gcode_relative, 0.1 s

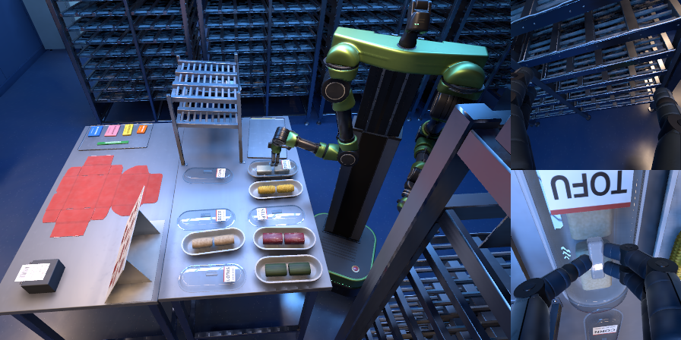R 68 -486 83, 14 -7 -99, 89 44 10, 9, tips 0 -12 142, 12 14 145, -12 14 145. L 379 249 205, 73 46 -51, 32 -88 -35, 126, tips 0 75 145, 12 -74 147, -12 -74 147. Base. Camera 1326 -91 1289, -67 -27 -69, -37 93 0

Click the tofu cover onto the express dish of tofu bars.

T1 G91 G1 X0.0 Y-0.1 Z-1.0 A0.0 B0.0 C0.0 S0.0
